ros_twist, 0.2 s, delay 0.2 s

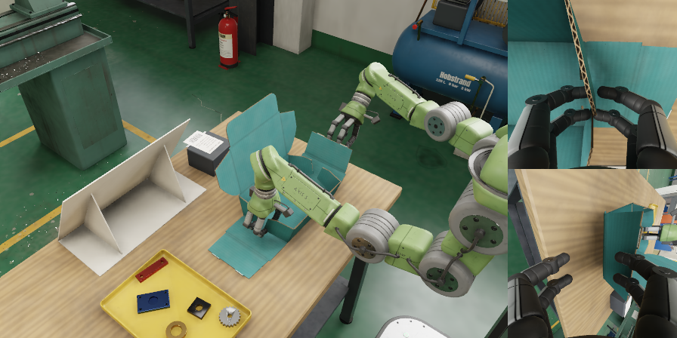R 587 -200 82, 0 73 -68, 0 68 73, 64, tips 19 -40 141, 18 40 141, -18 40 141, -18 -40 142. L 584 204 26, 4 0 -100, 1 100 0, 7, tips 19 14 131, 18 -10 131, -18 -9 131, -18 9 131. Base. Camera 74 871 1018, 47 -57 -67, -77 -63 0

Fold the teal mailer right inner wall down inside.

right_twist: {linear: {x: 0.000, y: 0.000, z: 0.000}, angular: {x: 0.00, y: 0.00, z: 0.00}}
right_gripper: {position: 0.064}
right_thumb: {thumb_x: 0.000, thumb_y: 0.000, thumb_z: 0.000}
right_index: {index_x: 0.000, index_y: 0.000, index_z: 0.000}
right_middle: {middle_x: 0.000, middle_y: 0.000, middle_z: 0.000}
right_ring: {ring_x: 0.000, ring_y: 0.000, ring_z: 0.000}
left_twist: {linear: {x: 0.000, y: 0.000, z: 0.000}, angular: {x: 0.00, y: 0.00, z: 0.00}}
left_gripper: {position: 0.000}
left_thumb: {thumb_x: 0.000, thumb_y: 0.005, thumb_z: -0.004}
left_index: {index_x: 0.000, index_y: 0.000, index_z: 0.000}
left_middle: {middle_x: 0.000, middle_y: -0.004, middle_z: -0.006}
left_ring: {ring_x: 0.000, ring_y: 0.005, ring_z: -0.005}
cmd_vel: {linear: {x: 0.000, y: 0.000}, angular: {z: 0.00}}
